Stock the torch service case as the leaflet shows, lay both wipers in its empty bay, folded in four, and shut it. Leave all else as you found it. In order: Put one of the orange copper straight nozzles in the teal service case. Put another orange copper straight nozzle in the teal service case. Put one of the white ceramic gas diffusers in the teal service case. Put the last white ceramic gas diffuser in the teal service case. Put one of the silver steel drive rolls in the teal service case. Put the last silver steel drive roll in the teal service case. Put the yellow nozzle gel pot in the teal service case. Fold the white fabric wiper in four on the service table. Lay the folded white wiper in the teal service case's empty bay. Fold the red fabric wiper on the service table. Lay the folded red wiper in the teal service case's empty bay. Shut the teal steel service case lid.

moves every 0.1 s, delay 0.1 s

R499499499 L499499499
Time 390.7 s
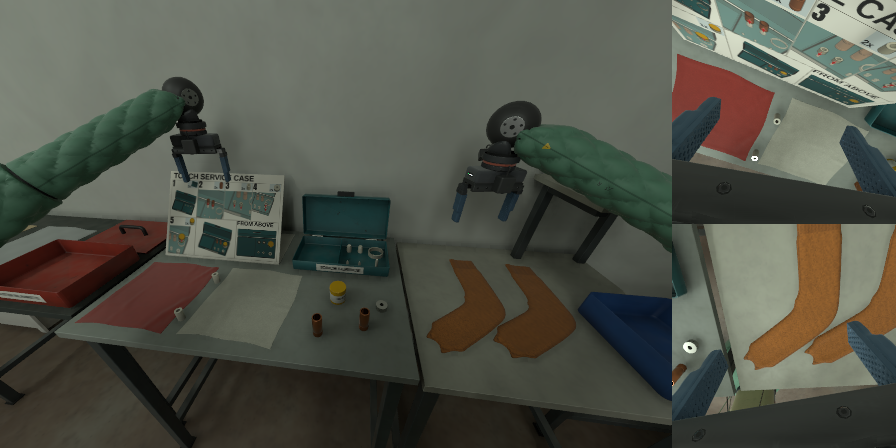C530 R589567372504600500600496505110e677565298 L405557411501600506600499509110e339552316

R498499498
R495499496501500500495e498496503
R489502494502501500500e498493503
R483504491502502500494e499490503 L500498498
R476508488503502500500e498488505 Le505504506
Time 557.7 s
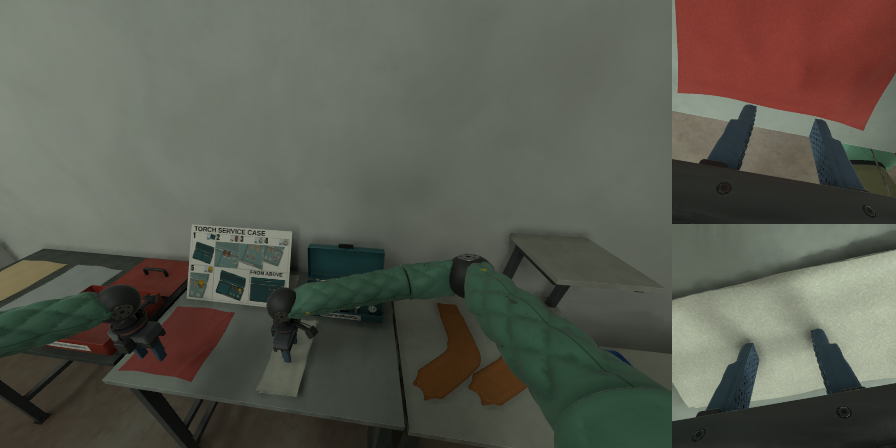C530 R465677355500600496485496401049e589600356 L370665343502600506600498491050e306562242

hold
hold
R501501499
R501501499500500500490
R501501499500500500490
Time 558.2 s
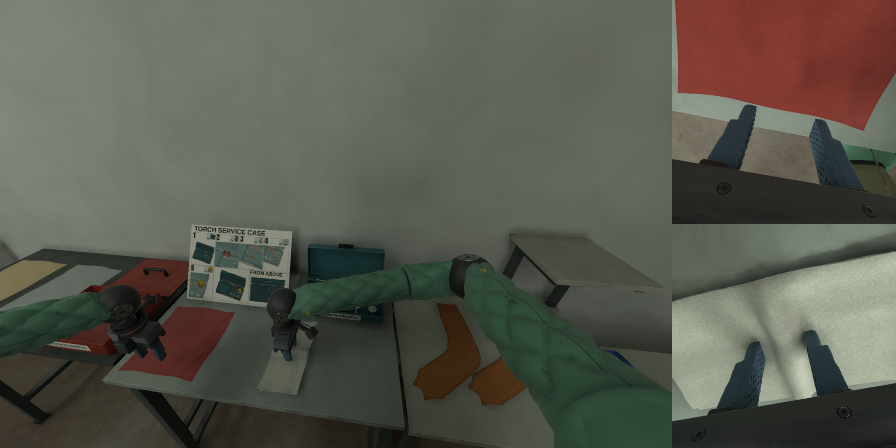C530 R465678355500600496485496401038e589600356 L370665343502600506600498491050e306562242

R501502499500500500497
hold
hold
hold
R501501499500500500490
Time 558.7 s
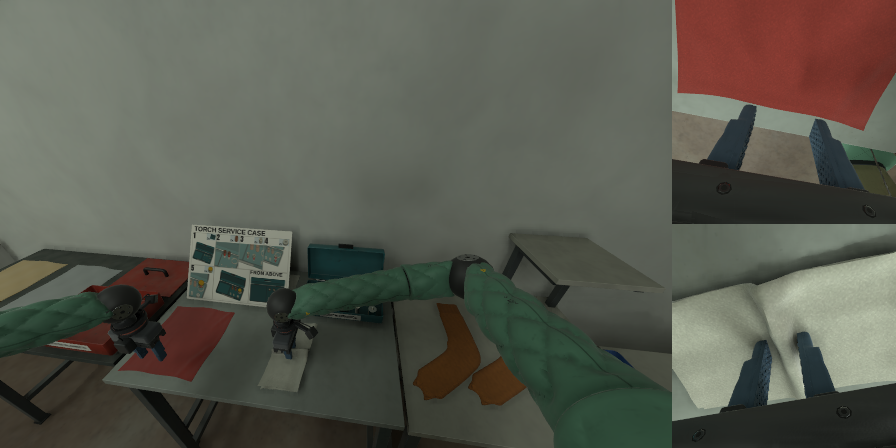C530 R465678355500600496485496401025e589600356 L370665343502600506600498491050e306562243

R501502499500500500490
R501502499500500500497
hold
R501501499
hold
R501502499500500500494
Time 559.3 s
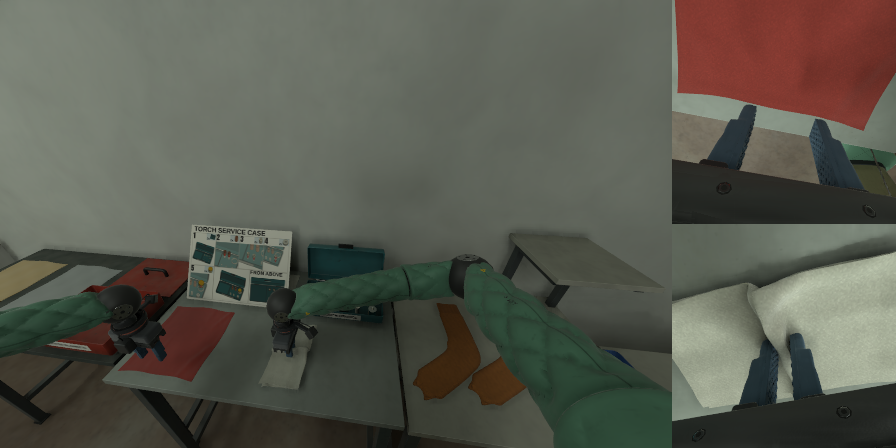C530 R465678355500600496485496401013e589600356 L370665343502600506600498491050e306562243

R501502499500500501493
hold
R502501498500500500500
hold
R501502499
hold
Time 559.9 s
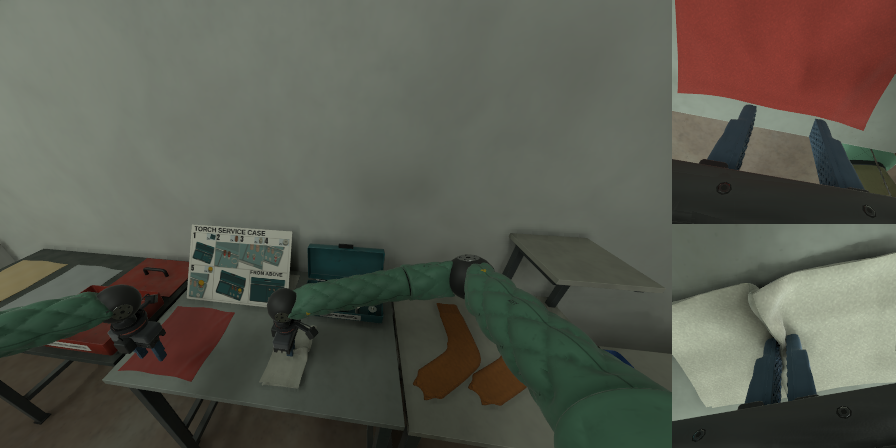C530 R465678355499600496485496401007e589600356 L370665343502600506600498491050e306562242

hold
hold
hold
R501501499
hold
R501502499
hold
hold
hold
R501501499
hold
R501502499
hold
hold
hold
hold
hold
R501501499
hold
R501502499
hold
hold
hold
R501501499
hold
R501502499
hold
hold
hold
hold
hold
R501501499
hold
R501502499
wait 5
R501501499
hold
R501502499
hold
hold
hold
hold
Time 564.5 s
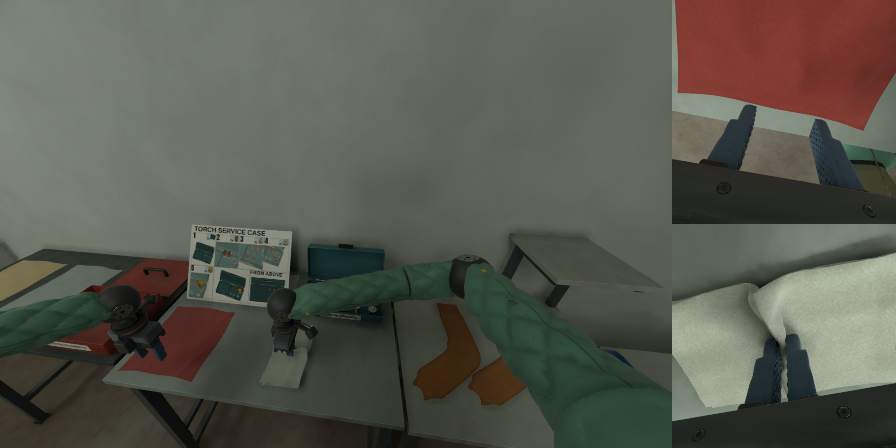C530 R465678355500600496485496401007e589600356 L370665343502600506600498491050e306562243

R501501499
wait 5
R501500499
R501498499
R501495500
R501492499
R501489499
R501486498
R501484499
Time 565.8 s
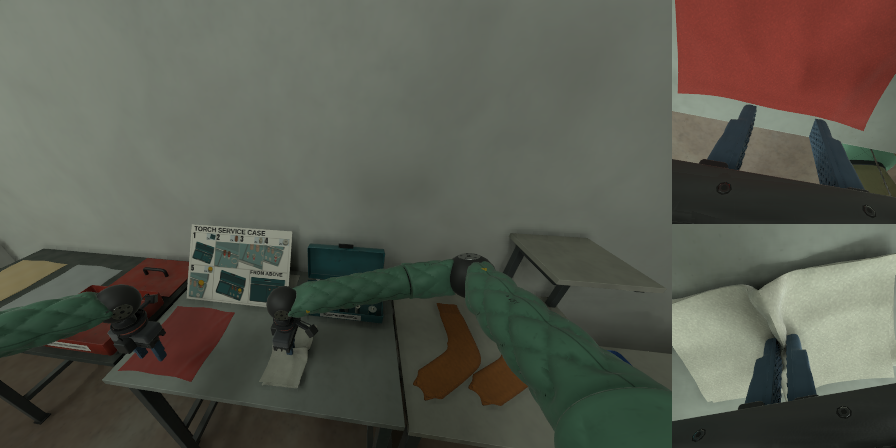C530 R465676355500600496485496401007e589599356 L370665343502600506600498491050e306562242

R501482499
R502481500
R502481499
R502482498
R501483498
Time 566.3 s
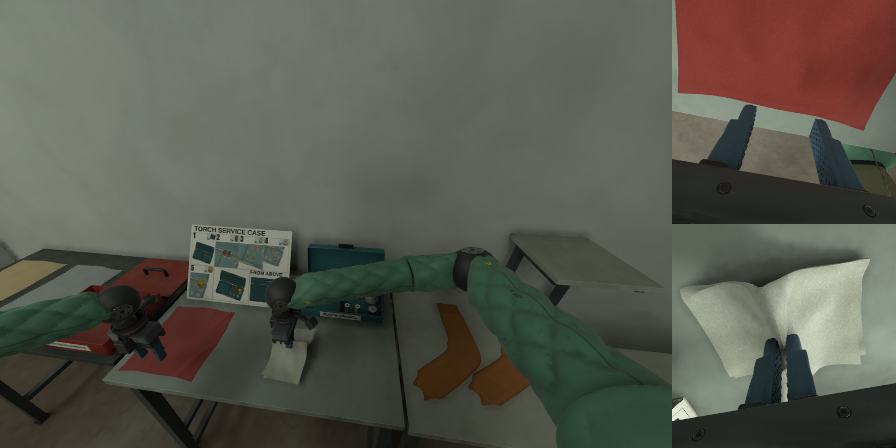C530 R466667355499600496485496401007e590595357 L370665343502600506600498491050e306562242

R500482499
R500482500
R500483499
R501483499
R501483498
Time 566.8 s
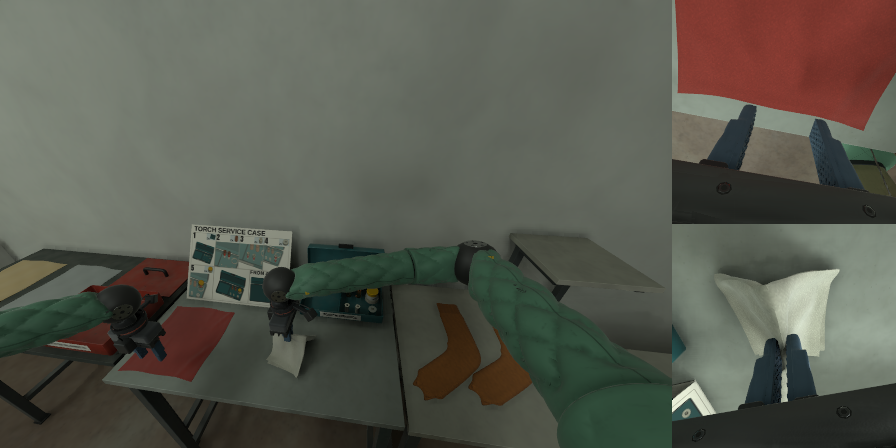C530 R465658354499600496485496401007e591590358 L370665343502600506600498491050e306562242

R501483499
R500484500
R501486500
R502489499
R502491499
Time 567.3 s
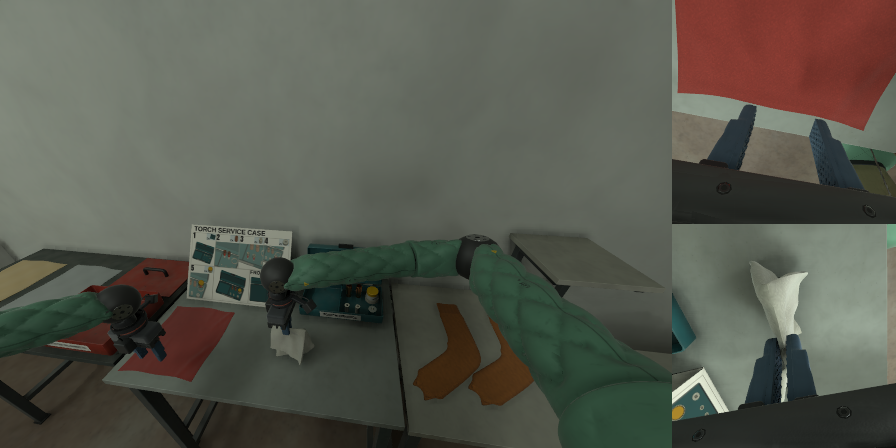C530 R465650354499600496485496401007e591586359 L370665343502600506600498491050e306562242

R501492499
hold
R501497500
R501498500
hold
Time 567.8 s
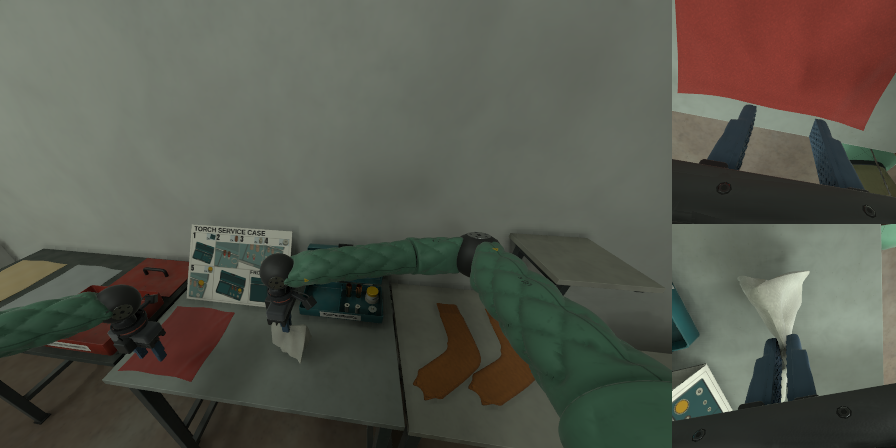C530 R465647355500600496485496401007e591585359 L370665343502600506600498491050e306562242

hold
hold
hold
hold
hold
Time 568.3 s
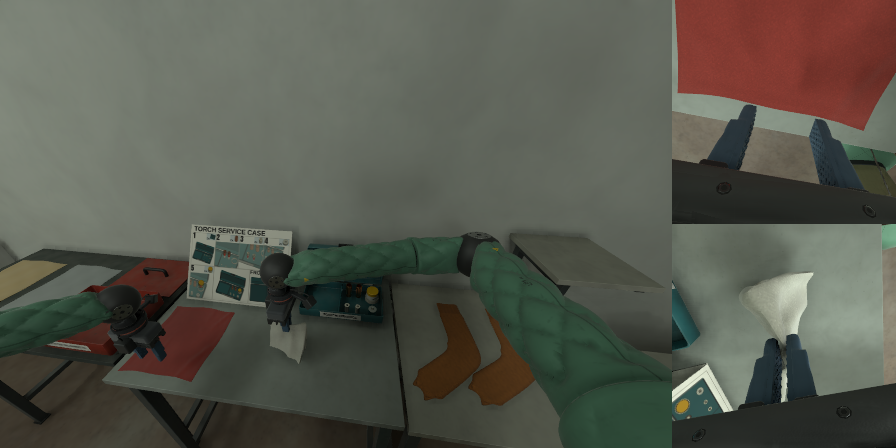C530 R465647355500600496485496401007e591585359 L370665343502600506600498491050e306562242

hold
hold
hold
hold
hold
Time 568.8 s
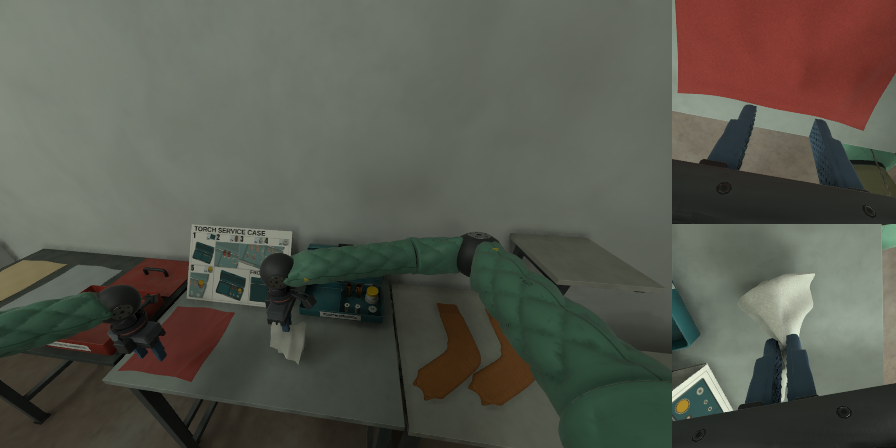C530 R465647355500600496485496401007e591585359 L370665343502600506600498491050e306562242

hold
hold
hold
hold
hold
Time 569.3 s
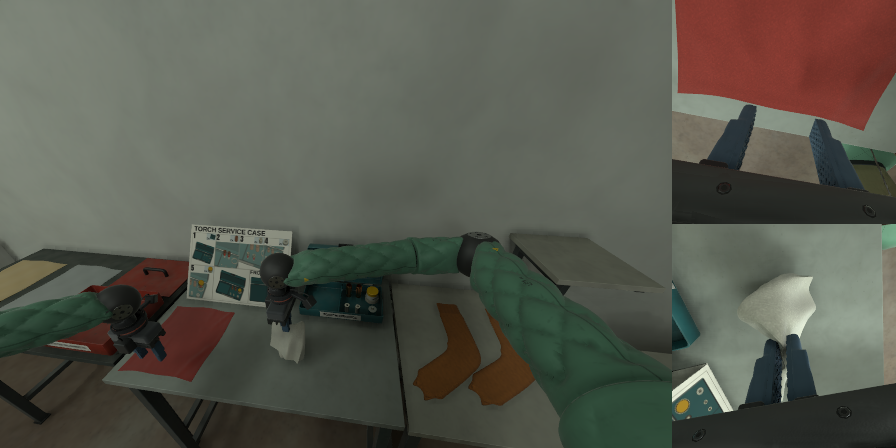C530 R465647355500600496485496401007e591585359 L370665343502600506600498491050e306562242

hold
hold
hold
hold
R502498500
R503499501
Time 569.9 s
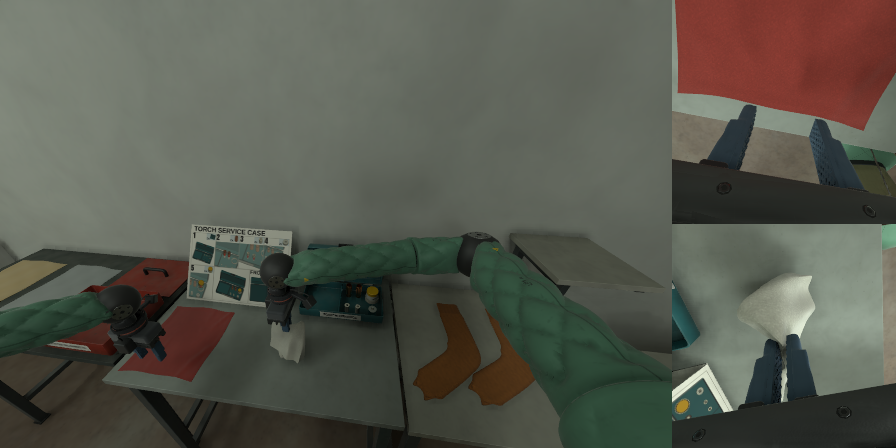C530 R465647355500600496485496401007e591585359 L370665343502600506600498491050e306562242

R505499503
R506499504
R507499506
R508499507
R509499508500499500500
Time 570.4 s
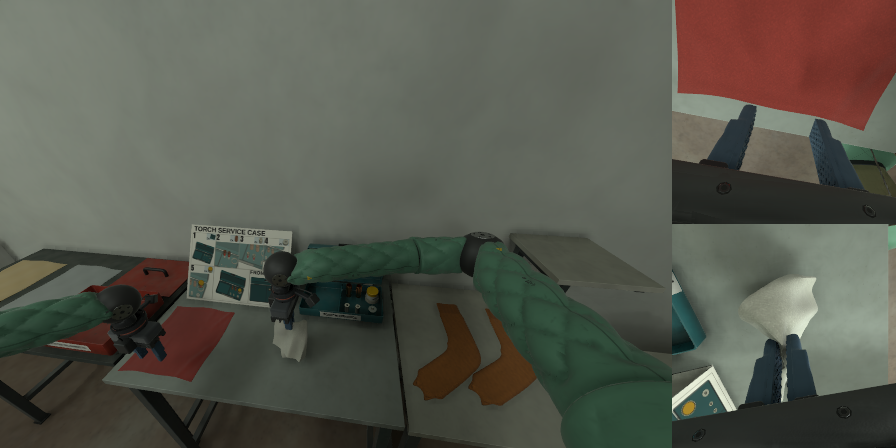C530 R467647356500600496485496401007e593585359 L370665343502600506600498491050e306562242

R510500510
R512501511
R512500511
R511499510
R511499511
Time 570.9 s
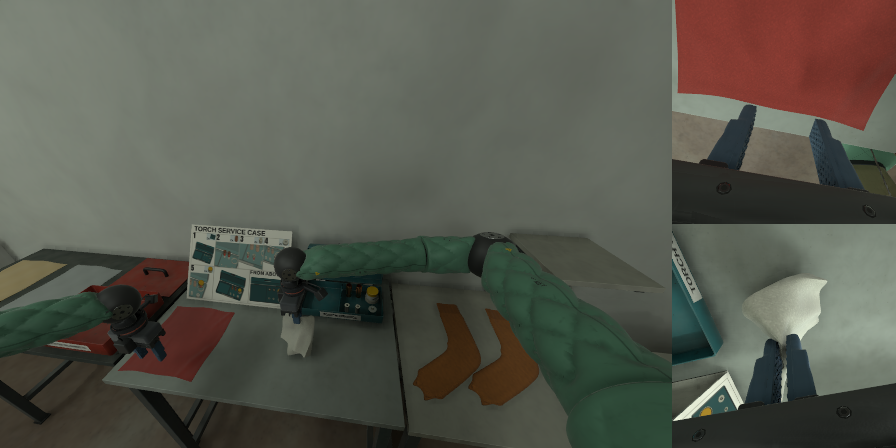C530 R472648362500600496486496401007e598584358 L370665343502600506600498491050e306562242

R511500512
R511500512501499500500
R511500510e504497499
R511500510
R511500511
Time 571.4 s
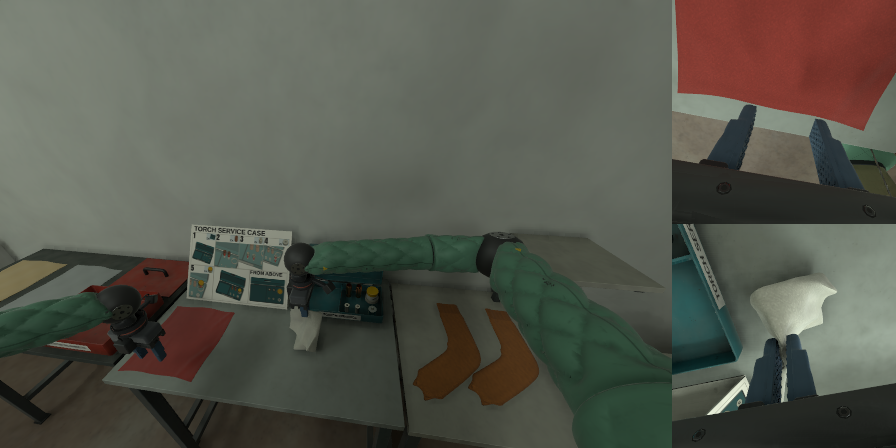C530 R478649369500600496487496401007e603583356 L370665343502600506600498491050e306562242

R510501511
R509500512
R507501514
R505501515
R504501515
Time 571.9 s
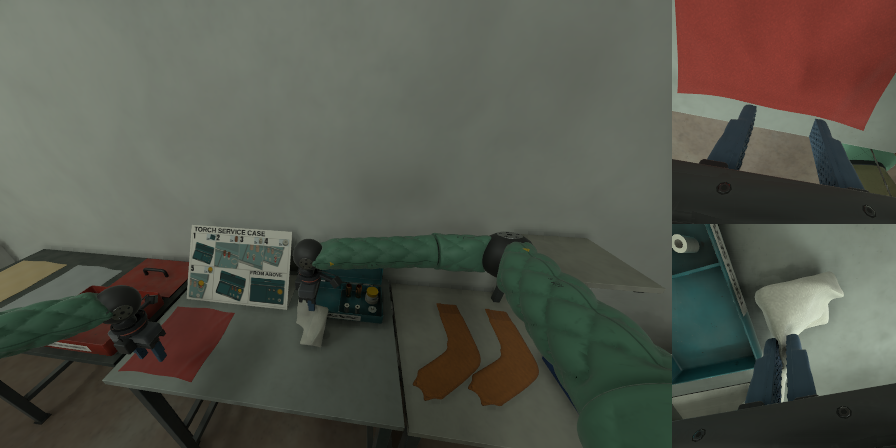C530 R482650376500600496486496401007e606582355 L370666343502600506600498491050e306562242

R504500514
R504500514
R504500514
R504501513
R504501513
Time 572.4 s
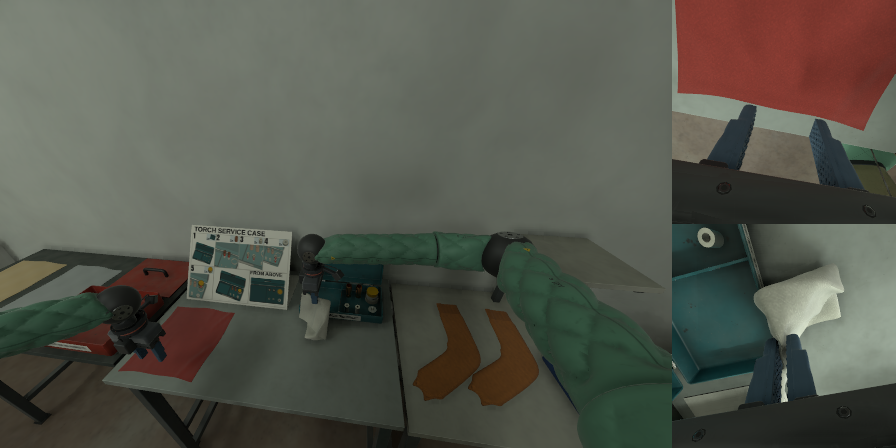C530 R484651384500600496486496401007e606582355 L370666342502600506600498491050e306562242

R504502514
R503503514
R503505513
R502506513
R502508513
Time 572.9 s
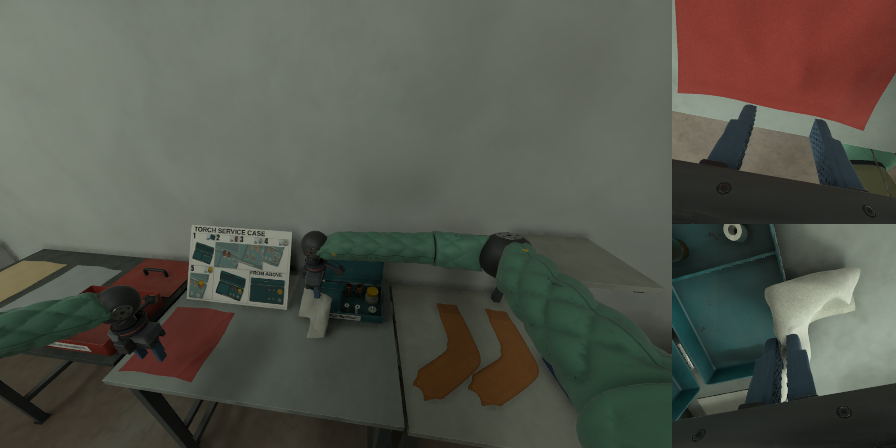C530 R485654392500600496486496401007e605583355 L370666342502600506600498491050e306562242

R502508513
R503507511
R503505510
R503504508
R503502507
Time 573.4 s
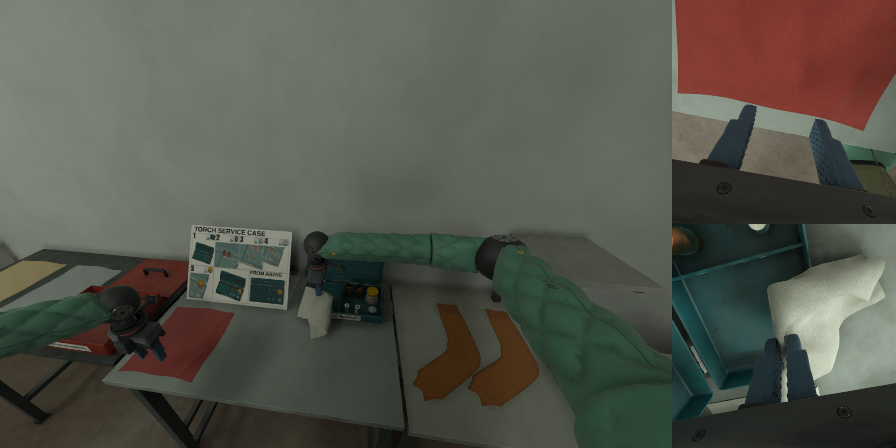C530 R486658398500600496487496401007e604585355 L370666342502600506600498491050e306562242

R503502506
R503501505
R502501503
hold
hold
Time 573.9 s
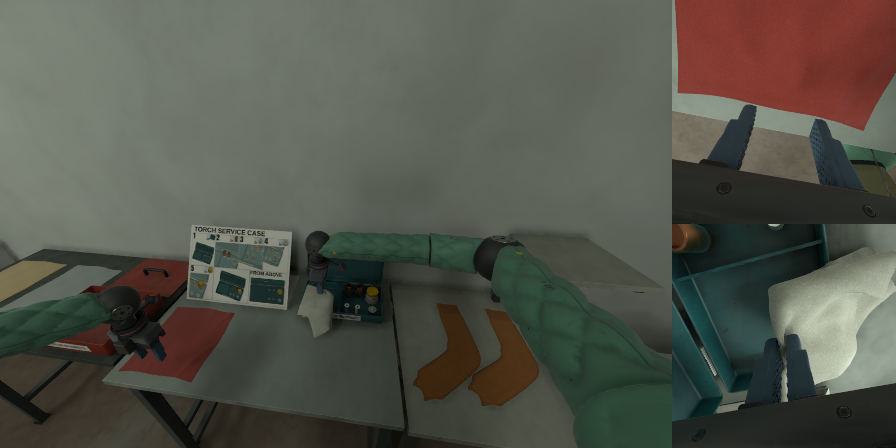C530 R487660402500600496487496401007e603586355 L370666342502600506600498491050e306562242

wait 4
R501498499
R501497498
R501494496
R501492494
R501489494
